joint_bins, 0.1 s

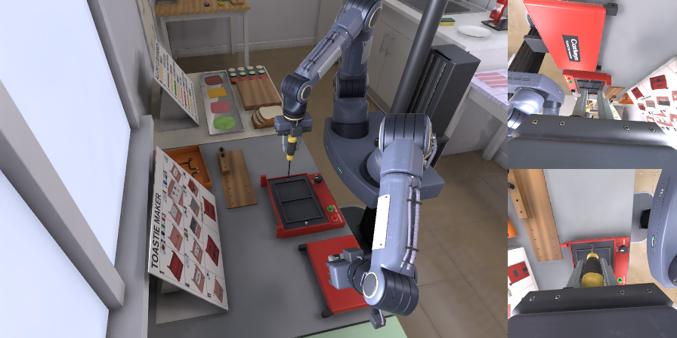R joints -68 43 -37 94 9 63 122, 381 59 1014, 0 -2 -100, -100 -1 0, 29. L joints 28 40 -41 63 36 108 27, 387 484 1007, 0 -70 -71, 100 0 0, 18. Torso joints 525. Base. Camera 662 840 1691, -14 -71 -69, -98 20 -1

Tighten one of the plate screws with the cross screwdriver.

124 129 122 129 132 128 147 1 128 128 128 128 128 128 128 42 128 128 128 128
